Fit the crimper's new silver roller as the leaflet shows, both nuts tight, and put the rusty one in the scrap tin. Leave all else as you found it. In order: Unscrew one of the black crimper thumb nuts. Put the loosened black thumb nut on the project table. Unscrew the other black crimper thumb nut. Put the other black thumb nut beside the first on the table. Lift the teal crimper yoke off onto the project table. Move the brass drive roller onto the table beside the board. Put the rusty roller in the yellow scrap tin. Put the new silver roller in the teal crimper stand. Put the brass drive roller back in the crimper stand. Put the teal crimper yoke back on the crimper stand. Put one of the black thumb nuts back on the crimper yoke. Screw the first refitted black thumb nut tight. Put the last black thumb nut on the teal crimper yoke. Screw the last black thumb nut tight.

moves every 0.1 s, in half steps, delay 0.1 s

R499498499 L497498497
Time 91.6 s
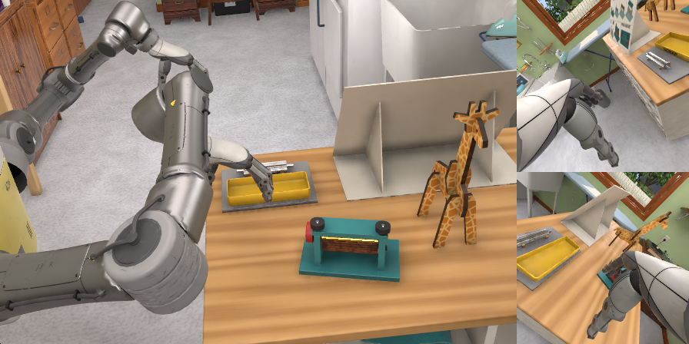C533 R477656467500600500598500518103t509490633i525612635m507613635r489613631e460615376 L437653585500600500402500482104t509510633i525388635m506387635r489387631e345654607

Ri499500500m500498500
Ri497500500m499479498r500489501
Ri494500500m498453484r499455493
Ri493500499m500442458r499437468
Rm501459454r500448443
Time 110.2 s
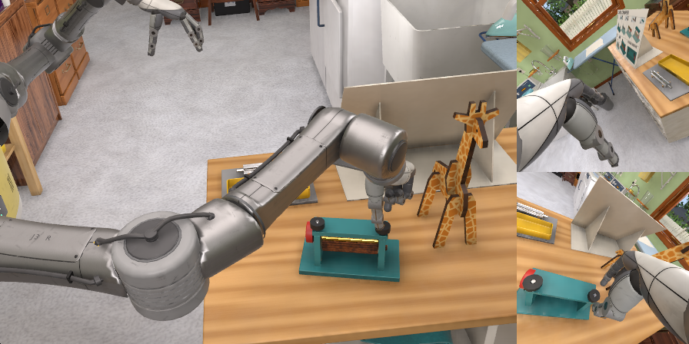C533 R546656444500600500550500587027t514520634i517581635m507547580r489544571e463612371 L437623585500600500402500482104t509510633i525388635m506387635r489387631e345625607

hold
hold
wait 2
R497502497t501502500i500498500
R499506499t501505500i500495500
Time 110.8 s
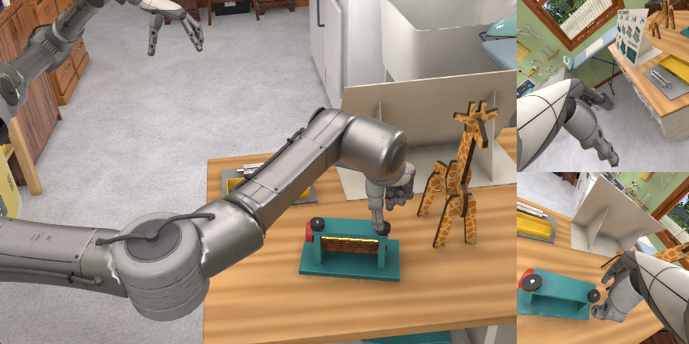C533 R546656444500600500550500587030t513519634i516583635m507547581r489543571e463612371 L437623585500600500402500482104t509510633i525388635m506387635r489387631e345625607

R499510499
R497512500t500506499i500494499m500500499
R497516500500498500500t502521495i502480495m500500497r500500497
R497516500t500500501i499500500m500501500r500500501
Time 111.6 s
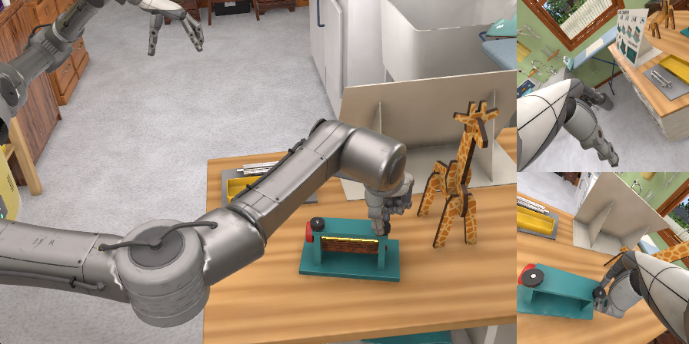C533 R545662445500600500549500587015t515528633i517574635m507547580r489543571e463615371 L437623585500600500402500482104t509510633i525388635m506387635r489387631e345625607

R497504497t499497501i499503501
Ri500500501
Rt500502500
Ri500499500
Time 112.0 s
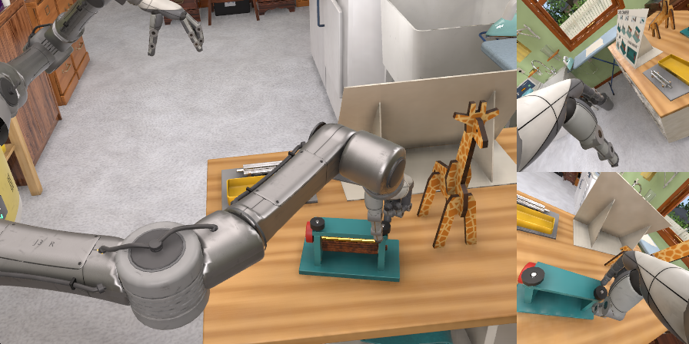C533 R545663445500600500549500587022t514523634i516578636m507547580r489543572e463616371 L437623585500600500402500482104t509510633i525388635m506387635r489387631e345625607

hold
Ri500500499
Rt500502500i500496500
Rt501506500i500494500
Ri500495500
R497500497t501505500i500493500
Rt501505500i501493500
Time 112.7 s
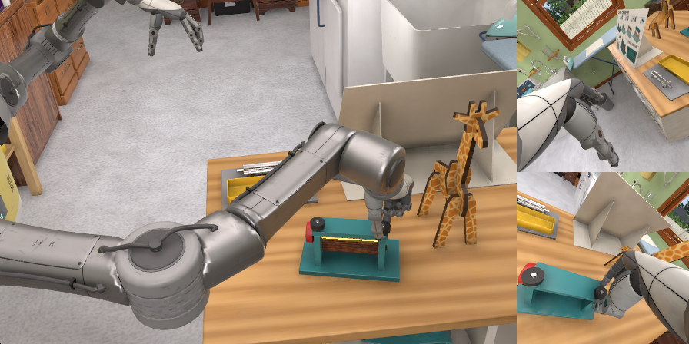C533 R545663445500600500549500587015t515529634i516574636m507547580r489543572e463616371 L437623585500600500402500482104t509510633i525388635m506387635r489387631e345625607

Ri501493500
Rt500499500i501491499
R499500499t500503499i500494498
Rt501509498i501489497m500500498r500500498
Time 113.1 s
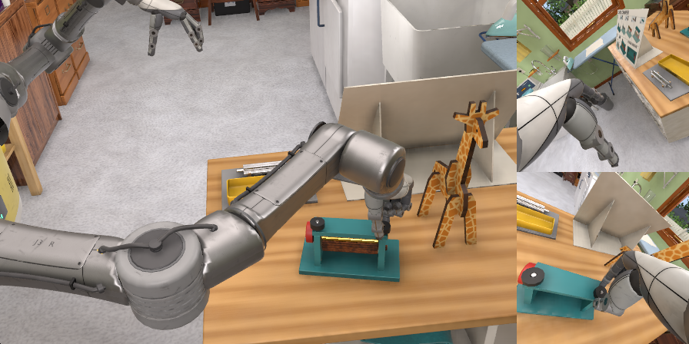C533 R545663445500600500549500587012t515530635i516570637m507547580r489543572e463616371 L437623585500600500402500482104t509510633i525388635m506387635r489387631e345625607

R499498496t501515496i502485495m500500496r500500497
Rt502517495i503484495r500500497
Rt502516496m500500497r500500497
Rt501515496m500500497r500500497
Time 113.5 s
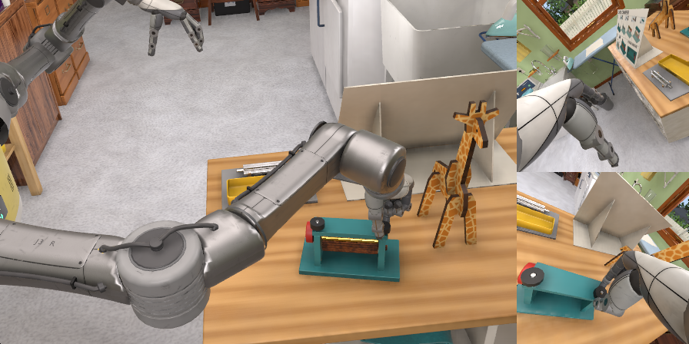C533 R546663445500600500549500587010t515531634i517569636m507547577r489544568e463616371 L437623585500600500402500482104t509510633i525388635m506387635r489387631e345625607

Rt501515496m500500497r500500497
Rt501515496m500500497r500500497
Rt501515496m500500497r500501497
Rt501515496m500500497r500501497
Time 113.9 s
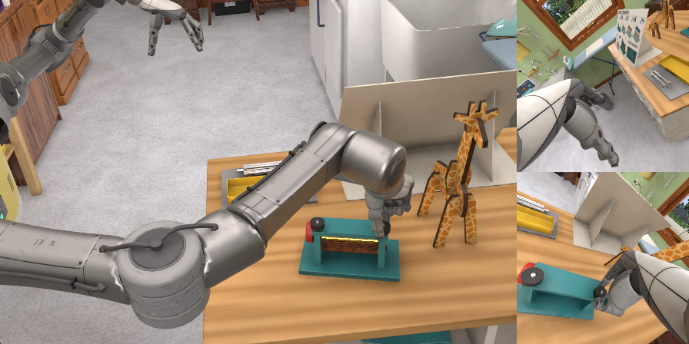C533 R546663445500600500549500587010t515531634i517569636m507547573r489544565e463616371 L437623585500600500402500482104t509510633i525388635m506387635r489387631e345625607

Rt501515496m500500497r500501497
Rt501515496m500500497r500501498
Rt501515496m500501497
Rt501515496r500502499
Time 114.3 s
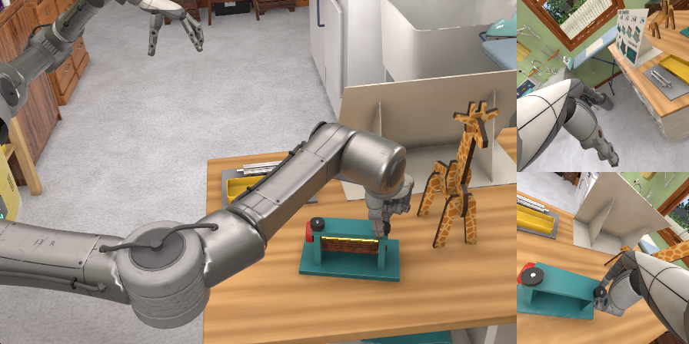C533 R546663445500600500549500587010t515531634i517569636m507547569r489545561e463616371 L437623585500600500402500482104t509510633i525388635m506387635r489387631e345625607

Rt501515496m500501499
Rt501515496
Rt501515496
Rt501515496
R497498497t501508498i501492498
Rt500501500i500499500
Rt500499500i500501500
hold
Rt500499500i500500499
Rt500499500i500501500
Rt499497500i500503500
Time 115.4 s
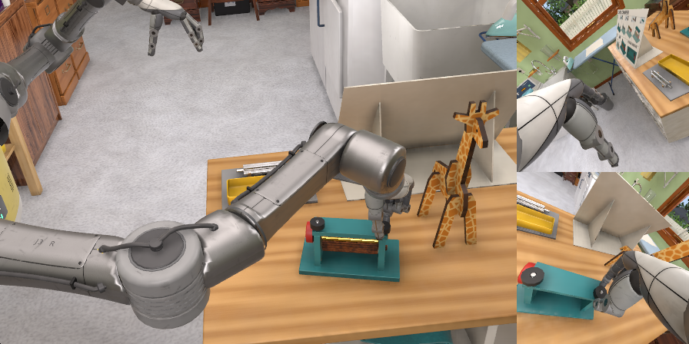C533 R546663445500600500549500587014t515529634i517572636m507548568r489547560e463616371 L437623585500600500402500482104t509510633i525388635m506387635r489387631e345625607

hold
Rt500499500
Rm500499504r500499503
Rm500499505r500498505
hold
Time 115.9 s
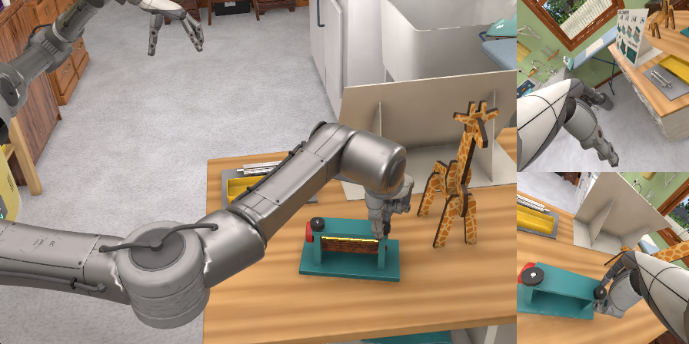C533 R546663445500600500549500587017t515527634i517574636m507547571r489546563e463616371 L437623585500600500402500482104t509510633i525388635m506387635r489387631e345625607

Rm500500502r500499502
hold
hold
R499498499500514500500
R497498497500538500500
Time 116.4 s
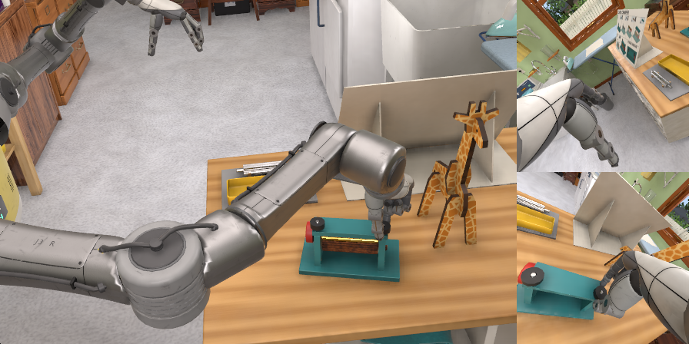C533 R546663445500600500552500585017t515528634i517574636m507547573r489545565e463616371 L437623585500600500402500482104t509510633i525388635m506387635r489387631e345625607

R497498497500556500500i500499500m500500502r500500501
R497498497500562500500r500499503
R497500500501564499500m500499503r500499504
R497500500501564499500i499499500m500499504r500499504
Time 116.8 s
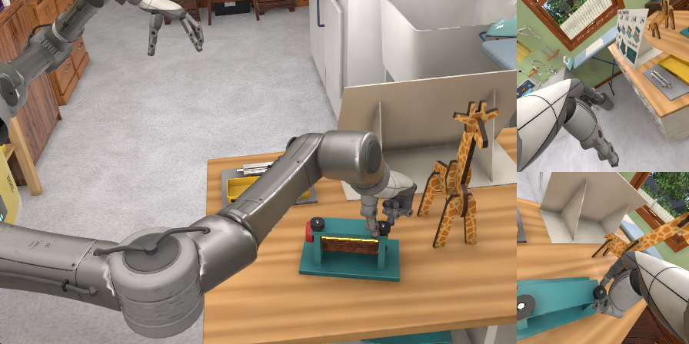C533 R546662445499600500583501555016t515528634i517574636m507547575r489544568e462615367 L437623585500600500402500482104t509510633i525388635m506387635r489387631e345625607

R497500500500564500500
R499498499500564500500r500500502
R499498499499562499500m500501502
R499498499499562499500
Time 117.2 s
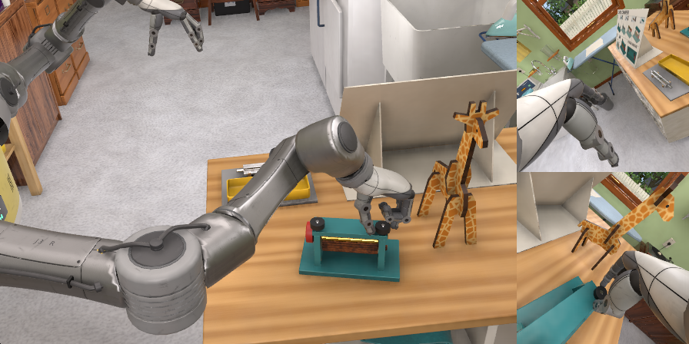C533 R546663445500600501599500512016t515528634i516573636m507546578r489544571e463616371 L437623585500600500402500482104t509510633i525388635m506387635r489387631e345625607

R497498500500564500500
R499498499499564501500m499500501
R499498499497564500500
R497498500497564500500
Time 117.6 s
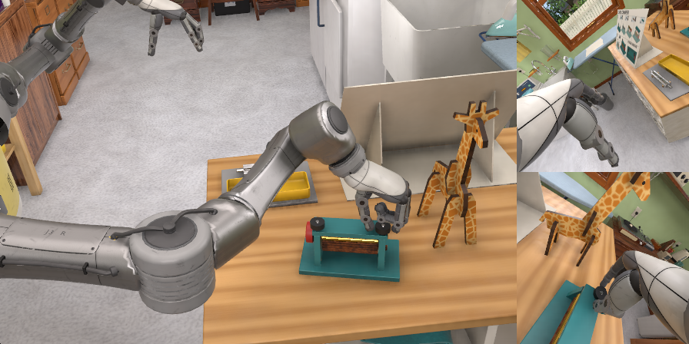C533 R546662445500600501594500466016t515528634i516573636m507547580r489544571e465617382 L437623585500600500402500482104t509510633i525388635m506387635r489387631e345624607

R496500499499564501500
R496498499499562501500
R496498499499562501500
R496500499499560501500
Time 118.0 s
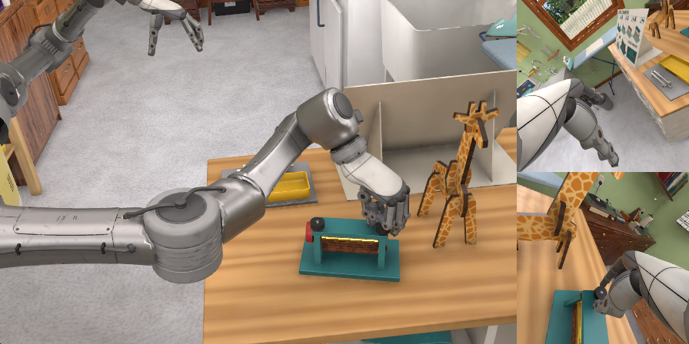C533 R546662445500600501569500428016t515528634i516573636m506547580r489544571e466618397 L437623585500600500402500482104t509510633i525388635m506387635r489387631e345624607

R496500499499550501500
R496498499499528501500
hold
hold
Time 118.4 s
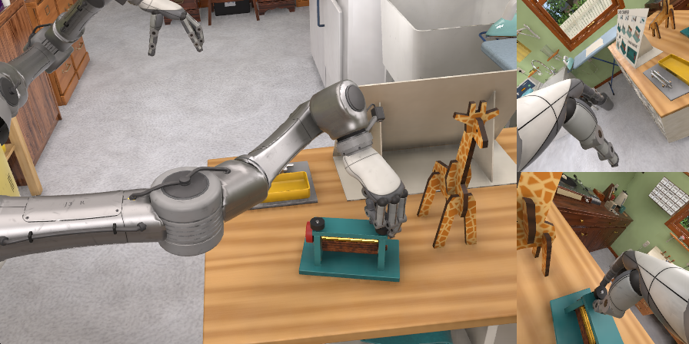C533 R545663445500600500551500414016t515528634i516573636m506547580r489544571e466618406 L437623586500600500402500482104t509510633i525388635m506387635r489387631e345624607

hold
hold
hold
R496498496
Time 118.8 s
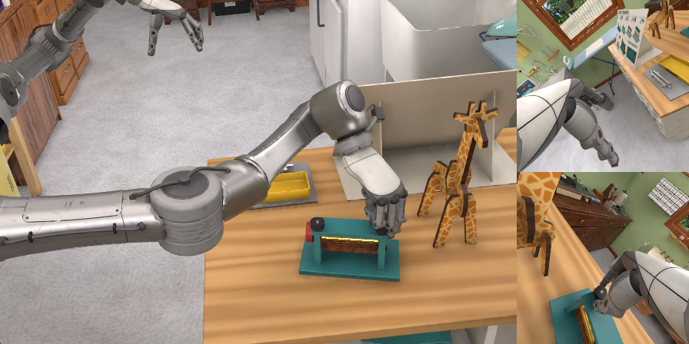C533 R545663445500600500551500414016t515528634i516573636m506547580r489544571e466618407 L437623585500600500402500482104t509510633i525388635m506387635r489387631e345624607

R496498496
hold
hold
Rt500504500i500495500
Rt501506500i501493500
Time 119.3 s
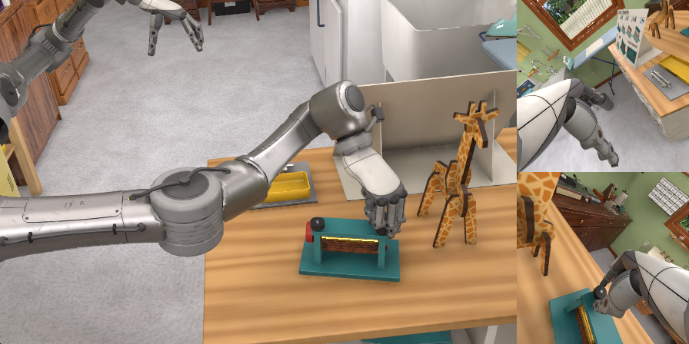C533 R545663445500600500551500414016t515528634i516573636m506547580r489544571e466618406 L437623585500600500402500482104t509510633i525388635m506387635r489387631e345624607

Ri500495500
Rt500501500i500495499
Rt501506498i501490497
Rt501511497i502485496m500500497r500500497
Rt502515495i503482494
Rt501515496m500500496r500500497
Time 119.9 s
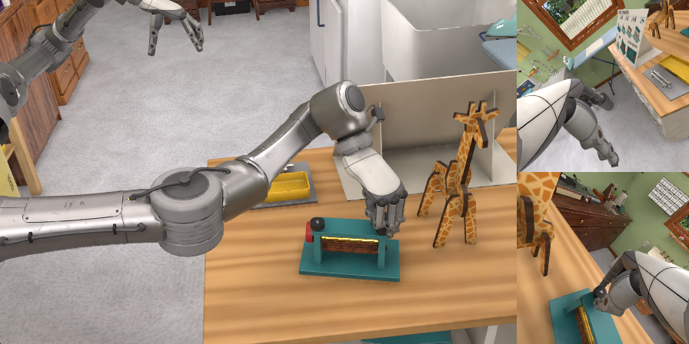C533 R545663445500600500551500414010t515531634i516570636m506547578r489544569e466618406 L437623585500600500402500482104t509510633i525388635m506387635r489387631e345624607

Rt501515496m500500497r500500497
Rt501514496m500500497r500500497
Rt501514496m500500497r500500497
R497498497t501514496m500500497r500501497
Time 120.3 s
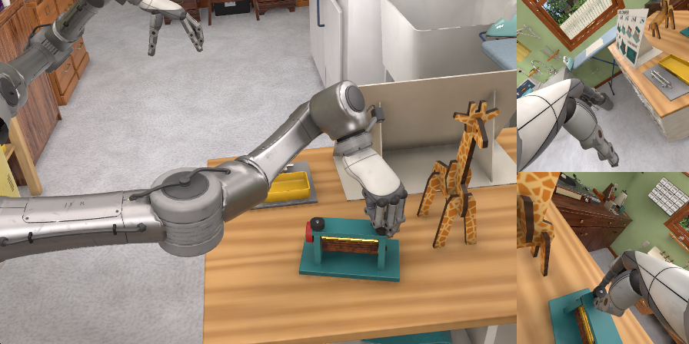C533 R545663445500600500551500414010t515532634i517569636m507547574r489544566e466619406 L437623585500600500402500482104t509510633i525388635m506387635r489387631e345625607

Rt501514496m500500497r500501497
Rt501515496m500500497r500501497
Rt501515496m500500497
Rt501515496m500501497r500501498
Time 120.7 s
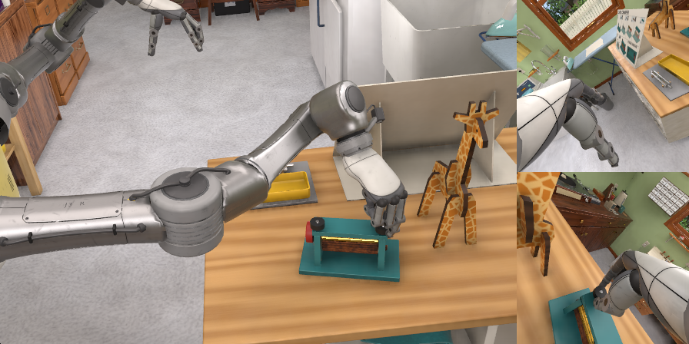C533 R545663445500600500551500414010t515532634i517569636m507547571r489545562e466619406 L437623585500600500402500482104t509510633i525388635m506387635r489387631e345625607

Rt501515496
Rt501515496r500502499
Rt501515496m500501499
Rt501515496
R497498497500496500500t501515496
R499498499500484500500t501515496
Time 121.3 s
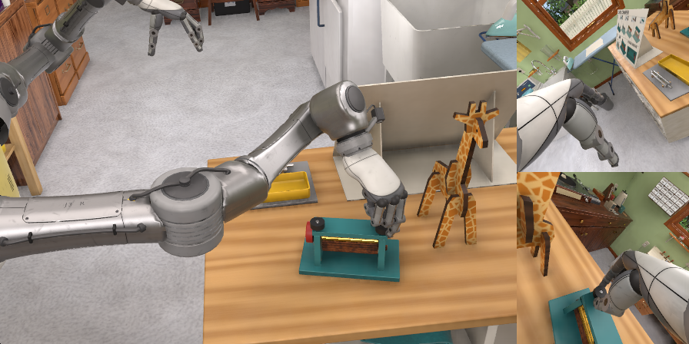C533 R545663445500600500551500414011t515532634i517569636m507549567r489547560e466619406 L437623585500600500402500482104t509510633i525388635m506387635r489387631e345624607

R497498497501474499500t501515496
R497498497501468499500t501515496
R497498497500468500500t501515496
R497498497500468500500t501515496
